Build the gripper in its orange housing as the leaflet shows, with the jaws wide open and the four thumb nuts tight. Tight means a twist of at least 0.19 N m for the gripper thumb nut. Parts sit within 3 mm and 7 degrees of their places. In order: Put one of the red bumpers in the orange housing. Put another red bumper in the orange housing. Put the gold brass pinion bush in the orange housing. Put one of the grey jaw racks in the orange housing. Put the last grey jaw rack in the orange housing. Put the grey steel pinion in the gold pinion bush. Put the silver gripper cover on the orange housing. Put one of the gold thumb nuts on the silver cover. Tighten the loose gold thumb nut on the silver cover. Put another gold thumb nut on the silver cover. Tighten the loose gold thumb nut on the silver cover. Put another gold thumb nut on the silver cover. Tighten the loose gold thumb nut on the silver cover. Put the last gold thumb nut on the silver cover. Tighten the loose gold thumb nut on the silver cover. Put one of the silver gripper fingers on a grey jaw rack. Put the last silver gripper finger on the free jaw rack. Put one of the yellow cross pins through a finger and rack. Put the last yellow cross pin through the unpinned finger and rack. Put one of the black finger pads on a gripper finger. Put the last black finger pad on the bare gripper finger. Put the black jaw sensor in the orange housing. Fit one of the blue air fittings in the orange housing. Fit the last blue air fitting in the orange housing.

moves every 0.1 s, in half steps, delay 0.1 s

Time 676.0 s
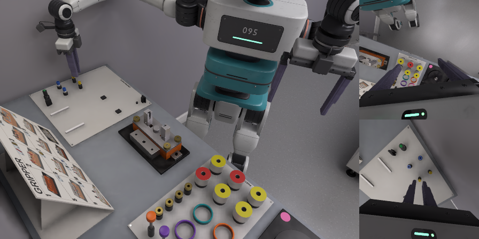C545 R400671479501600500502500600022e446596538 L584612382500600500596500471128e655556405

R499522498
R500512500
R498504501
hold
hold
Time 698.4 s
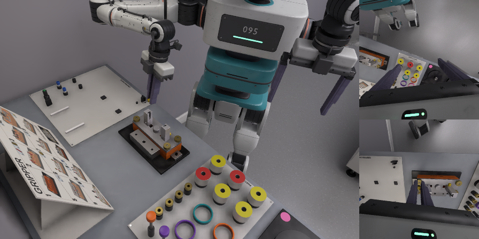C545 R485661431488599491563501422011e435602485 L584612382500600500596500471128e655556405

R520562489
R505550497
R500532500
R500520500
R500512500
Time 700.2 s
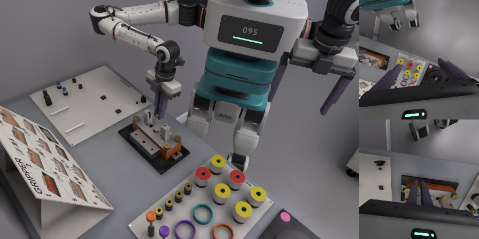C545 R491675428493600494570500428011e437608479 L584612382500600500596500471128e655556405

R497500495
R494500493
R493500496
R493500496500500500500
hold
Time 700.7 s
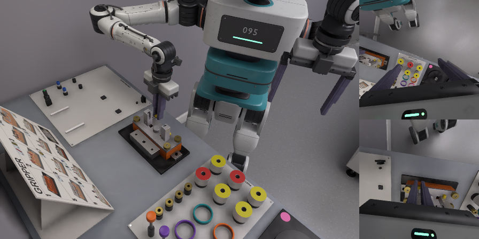C545 R490675427496600496570500428011e437608480 L584612382500600500596500471128e655556405

hold
R495502497
R498502499
hold
hold
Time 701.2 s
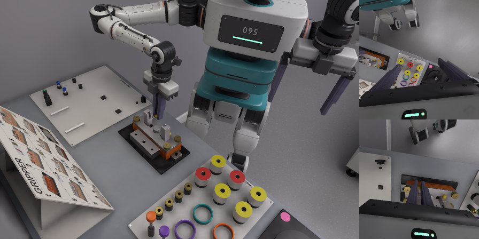C545 R490675427496600496570500428011e436608480 L584612382500600500596500471128e655556405

hold
R500504500497500503500
R501506502493502506500
R503504503494502508500
R505502505494502508500
R505502503494500508500
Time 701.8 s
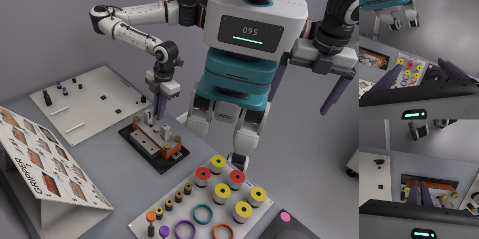C545 R490675427492599492569500428011e437608479 L584612382500600500596500471128e655556405

hold
R502500499498500501500
hold
hold
hold
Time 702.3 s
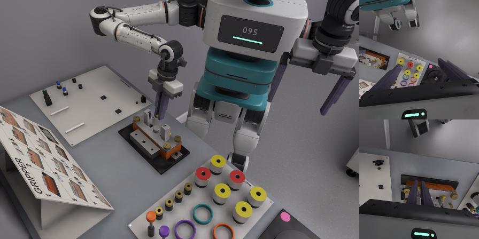C545 R491675428489599489569500428011e437609478 L584612382500600500596500471128e655556405

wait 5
R498500501505500497500
R498498501508500492500
R500498500510498489500
R500498500510498489500
R498498499
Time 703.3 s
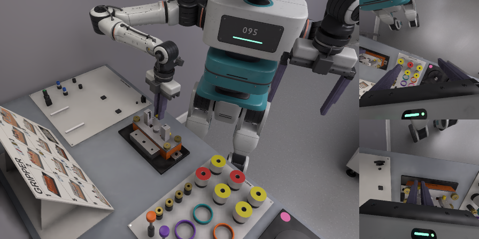C545 R491675428495600495570500428011e437608479 L584612382500600500596500471128e655556405

R495498495
R494500493
R492500494
hold
hold
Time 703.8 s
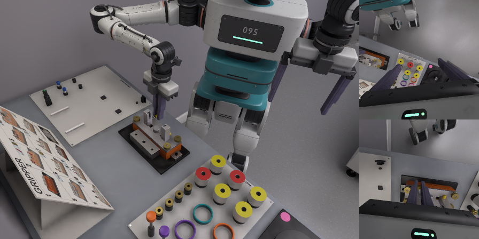C545 R490675427497600497570500429011e437608480 L585612382500600500596500471128e655556405

hold
R495502497
R498502499
hold
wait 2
R500502500497500505500
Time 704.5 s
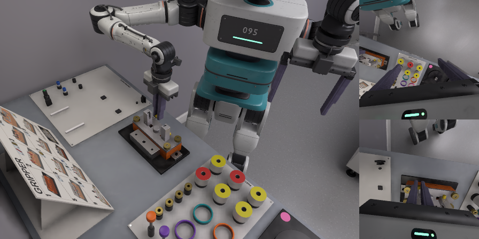C545 R490675427497600496570500428011e436608480 L584612382500600500596500471128e655556405

R500504500494502508500
R502504501492502508500
R503502503492502508500
R503500503493500506500
R502500501495500505500
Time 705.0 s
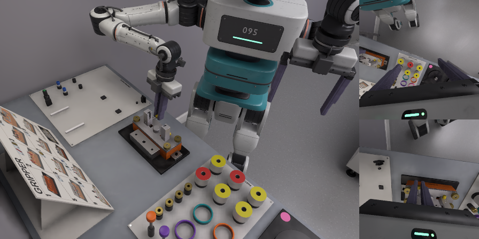C545 R491675428490599490569500427011e437609479 L584612382500600500596500471128e655556405

hold
hold
hold
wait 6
R500498500505500495500
R500498500508498492500
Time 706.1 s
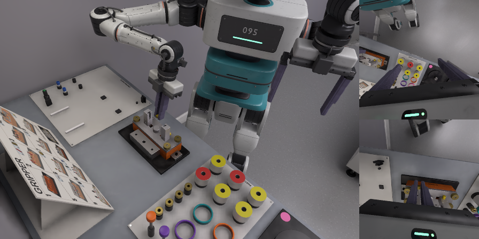C545 R491676428488599489569500427011e437609478 L584612382500600500596500471128e655556405

R500498500510498489500
R500498500510498489500
R498498499e501490502
R495498495503500497500
R494500493
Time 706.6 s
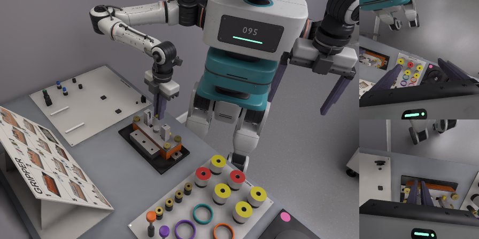C545 R491675428496600496570500428011e437608480 L584612382500600500596500471128e655556405

R494500493
hold
hold
hold
R497502497
R498502499
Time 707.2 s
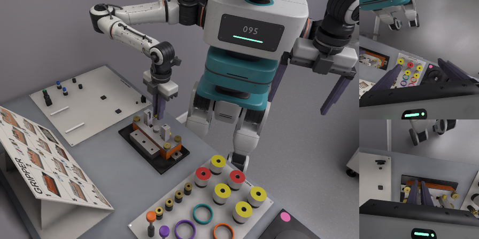C545 R490675427497600498570500428011e437607480 L584612382500600500596500471128e655556405

hold
hold
R500504500497502503500
R502506501494502508500
R503506503490500511500
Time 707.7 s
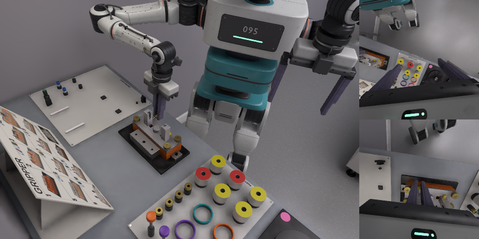C545 R490675427495600495569500428011e437607480 L584612382500600500596500471128e655556405

R503502503490500509500
R503500503493502506500
R502500501497502505500
R502500499499500502500
hold
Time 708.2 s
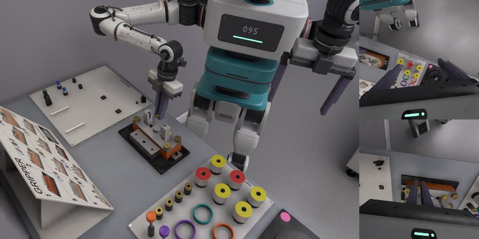C545 R491676428489599490569500427011e437608478 L584612382500600500596500471128e655556405

hold
hold
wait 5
R498500501503500497500
R498500501506498492500
R500498500510498489500
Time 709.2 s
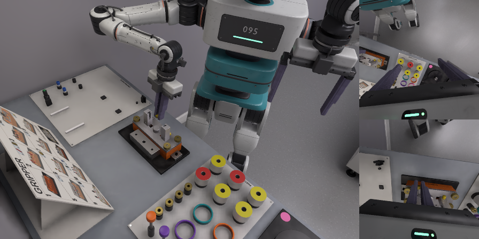C545 R491675428490599491569500427011e437608478 L584612382500600500596500471128e655556405

R500498500510498491500
R497498497505500495500
R495500495501500498500
R495500495
R492500494
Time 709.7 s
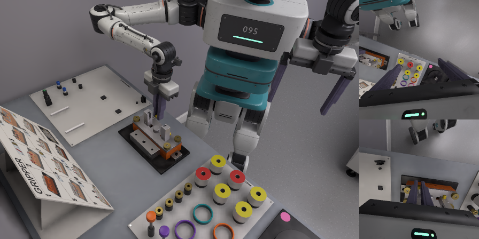C545 R490675427496600496570500428011e437608480 L584612382500600500596500471128e655556405

R492500492
hold
hold
R494502493
R497502495
R497500497
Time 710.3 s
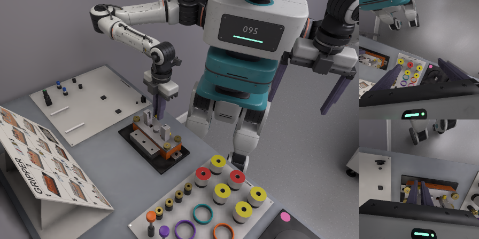C545 R490675427497600497570500428011e437608480 L584612382500600500596500471128e655556405

R498500499
hold
hold
R500502500494502508500
R502502501489502513500
R505500503488502511500
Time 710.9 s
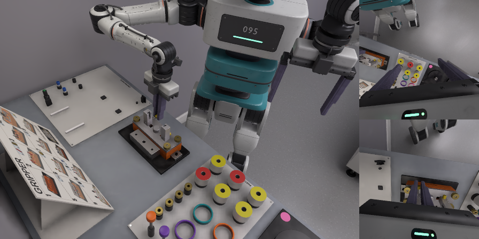C545 R490675427494600495569500428011e437608479 L584612382500600500596500471128e655556405

R505500503493500506500
hold
R500502500
hold
hold
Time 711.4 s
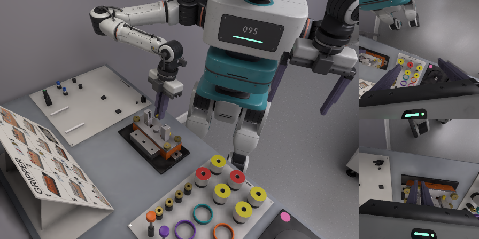C545 R491675428489599489569500428011e437608478 L584612382500600500596500471128e655556405

hold
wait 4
R500498500503500497500
R501498502508500492500
R501498502512498489500
R500498500510498489500
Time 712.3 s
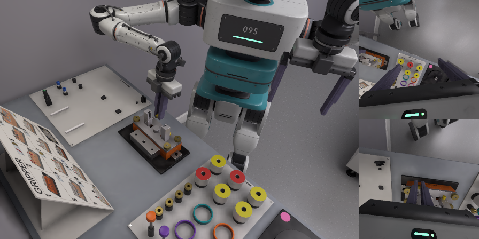C545 R491675428493600493569500428011e437608479 L584612382500600500596500471128e655556405

R497498497506500492500
R495498495
R492500494
R495500495
R495500495
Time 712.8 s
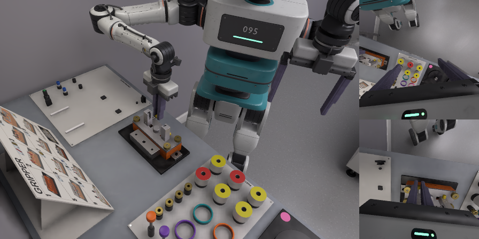C545 R490675427498600498570500428011e437608480 L584612382500600500596500471128e655556405

hold
R495502495
hold
hold
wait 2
R501502502
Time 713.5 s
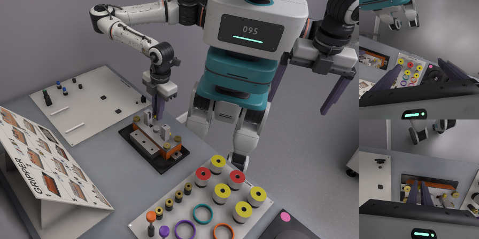C545 R489675426497600497570500428011e437608480 L584612382500600500596500471128e655556405

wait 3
R498502501
R498502499
R495502497
R495502495
R495502495500500500500
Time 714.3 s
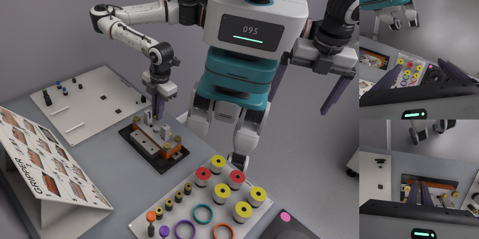C545 R489675426497600497570500428011e437608480 L584612382500600500596500471128e655556405

hold
hold
R500502500
R503502503
hold
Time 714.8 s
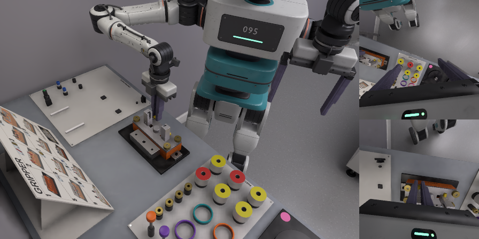C545 R489675426497600497570500428011e437608480 L584612382500600500596500471128e655556405

hold
hold
R502500501503502497500
R502500501507502494500
R501500502507502494500
R500500500503502495500
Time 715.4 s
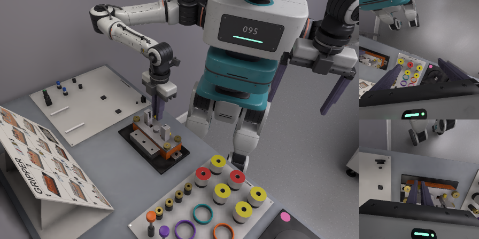C545 R489675426499600499569500428011e437608480 L584612382500600500596500471128e655556405

R497502497501502498500
R495502495
hold
hold
R497502497499500502500
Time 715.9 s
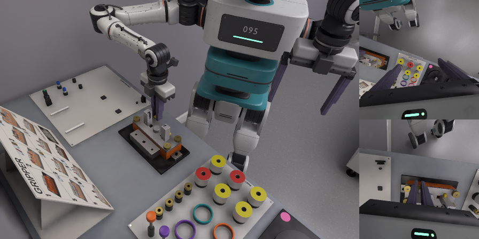C545 R489675426501600501568500427011e437608480 L584612382500600500596500471128e655556405

R498502499
hold
R500502500500498500500
hold
hold
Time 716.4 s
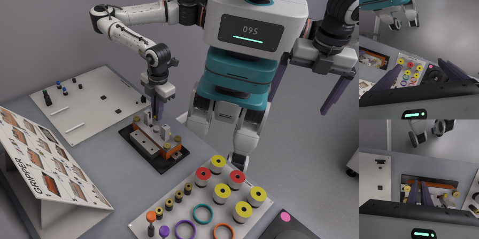C545 R489675426500600500569500428011e437608480 L584612382500600500596500471128e655556405

R499502498
R497502497
hold
R497502497
R497502497
hold
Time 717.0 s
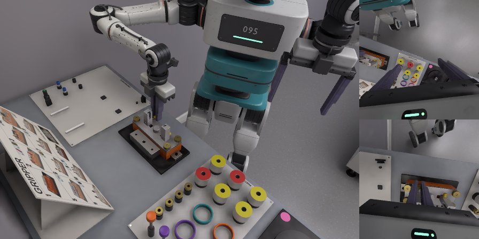C545 R489675426500600500569500428011e437608480 L584612382500600500596500471128e655556405

hold
hold
R497502497
R495502495
R495502495
R495502495
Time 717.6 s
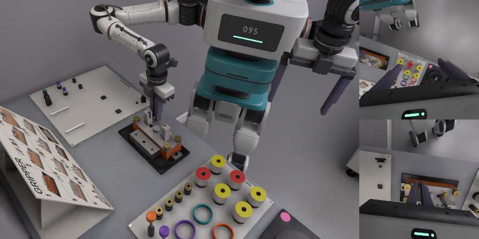C545 R488675425500600500569500428011e437608480 L584612382500600500596500471128e655556405

hold
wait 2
R497502497
R495502495
R494502493
R494502493
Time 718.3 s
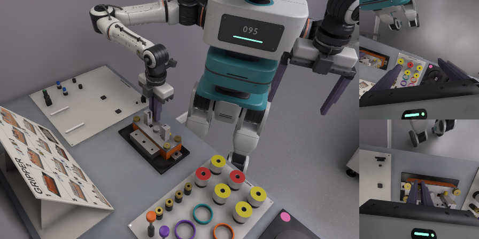C545 R487675425500600500569500428011e437608480 L584612382500600500596500471128e655556405

hold
hold
hold
R497502497
R495502495
R495502495
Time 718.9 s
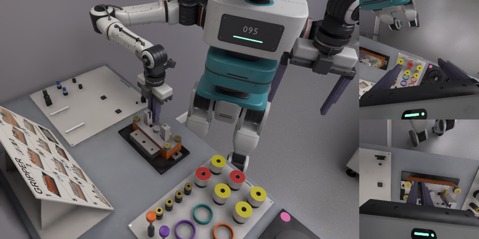C545 R486675424500600500569500428011e437608480 L584612382500600500596500471128e655556405

hold
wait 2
R497502497
hold
R497502497
hold
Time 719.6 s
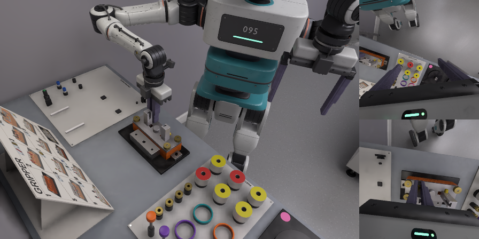C545 R486675423500600501569500428011e437608480 L584612382500600500596500471128e655556405

hold
R498502499498500501510
R499502498498500501508
hold
hold
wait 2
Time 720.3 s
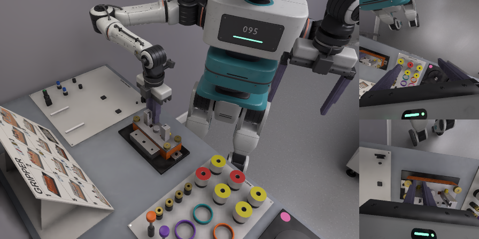C545 R486675423500600500569500428019e437608480 L584612382500600500596500471128e655556405

R500500500
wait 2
R503476505
R506446509e501478496
R502420506e498466499
R491408504500496500512
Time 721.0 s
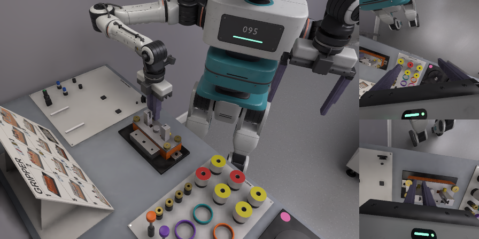C545 R487669424500600500569500428019e436606480 L584612382500600500596500471128e655556405

R457422509502480499500
R424450516502464499500
R404478521500456500500
R396498523501452502500
R393506524501450502500
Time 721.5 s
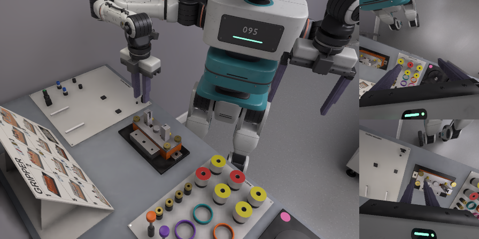C545 R472653427501600499584499445031e435600491 L584612382500600500596500471128e655556405

R393506524501450502500
R393506524501452502500
R392506522501452502500
R394506521501450502500
R394506523501450502500
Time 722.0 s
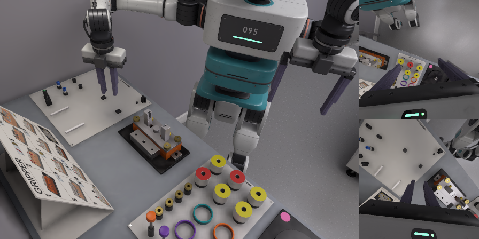C545 R443654434501600500599499488031e435600507 L584612382500600500596500471128e655556405

R393506524501450502500
R392506522499450502500
R394506521499452502500
R394506521499452502500
R393508519501450502500
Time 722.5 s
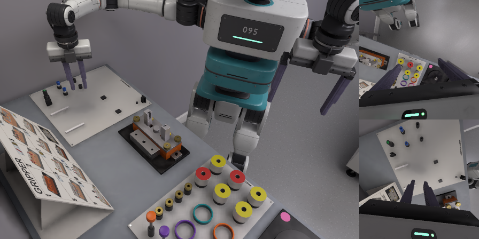C545 R414656441501600500594499534031e436600511 L584612382500600500596500471128e655556405

R393508519501450502500
R395514519499448504500
R402528519499448504500e496498462 Le500500500
R429558512499464502500
R456582505499484504500
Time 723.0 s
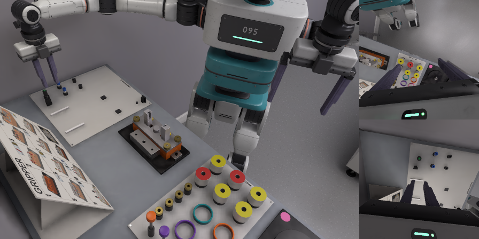C545 R386660447501600500568499573031e435601503 L584612382500600500596500471128e655556405

R480580501501496504500
R493558498
R501534496
R501520498
R500510500
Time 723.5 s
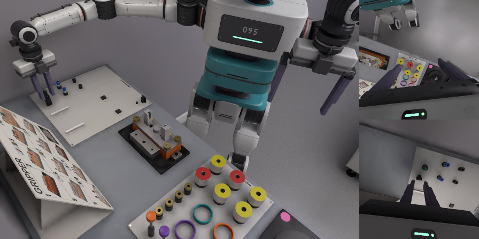C545 R380677448500600500563500578031e434604499 L584612382500600500596500471128e655556405

R500506500
hold
hold
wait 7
R500498500
hold
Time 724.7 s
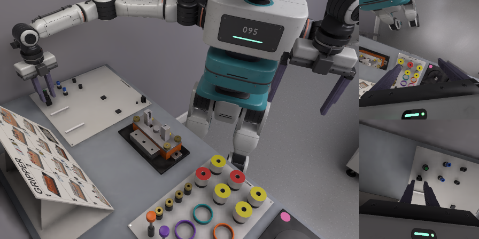C545 R380678448500600500563500577031e434604499 L584612382500600500596500471128e655556405

hold
hold
R499522498
R498542499500502500500
R498540499
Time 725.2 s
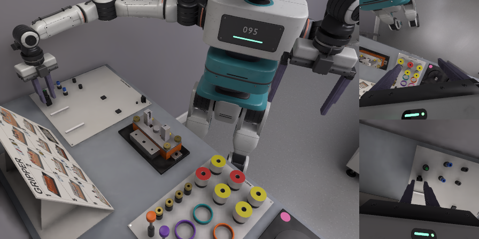C545 R380681447500600500563500577031e434605499 L584612382500600500596500471128e655556405

R499526498
R502512499
hold
hold
R500500500500502500469
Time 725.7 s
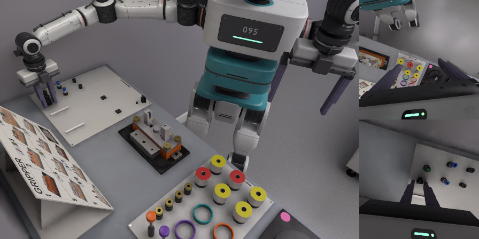C545 R380686447500600500564500577031e435606498 L584612382500600500596500471128e655556405

hold
hold
hold
hold
hold
